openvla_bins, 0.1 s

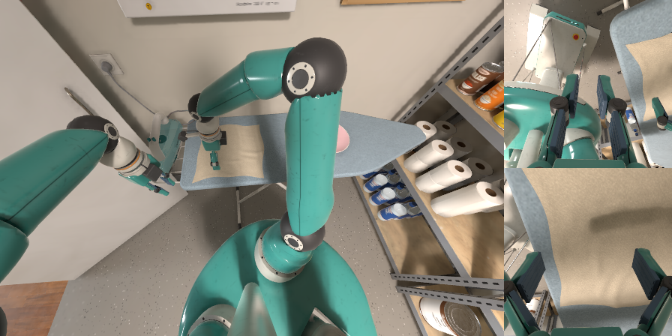R -131 -44 643, -1 49 87, -5 -87 49, 96. L -262 56 511, 13 50 86, 35 -83 43, 22. Camera 1476, 0 -50 -86

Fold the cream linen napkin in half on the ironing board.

145 133 124 129 129 128 255 134 126 142 129 126 114 61
